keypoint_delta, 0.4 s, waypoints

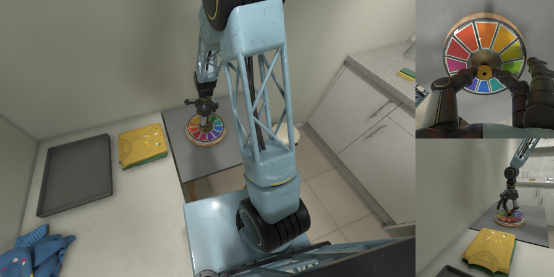R -12 748 619, 0 100 1, 19 -1 98, 26, tips 0 -26 176, 30 97 176, 0 23 178, -30 97 175. Camera 825, 0 83 56, 100 0 0

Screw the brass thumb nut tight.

R500500500502499514498499484t500506498i500498501m500491497r500497501
